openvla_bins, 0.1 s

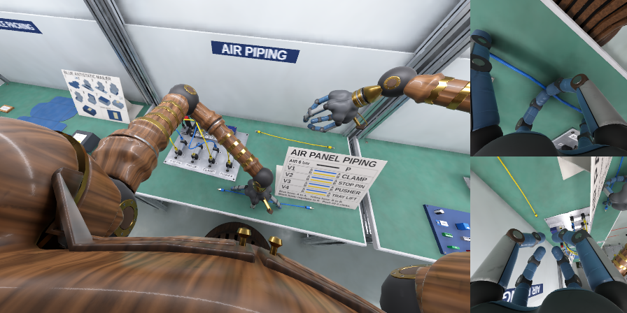R 334 -161 705, -46 19 87, -88 -2 -47, 26, tips 0 -23 179, 23 0 179, 0 23 179, -23 0 178. L 112 227 874, 1 51 86, -38 80 -47, 0, tips 0 8 164, 133 0 167, 0 -9 164, -136 0 166. Base. Camera 872, 0 -50 -86

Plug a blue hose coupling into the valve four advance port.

128 128 128 128 128 128 34 128 128 128 128 128 128 128 128 128 128 128 128 128 128 127 128 128 128 0 128 128 128 128 128 128 128 128 128 128 128 128 128 128 128
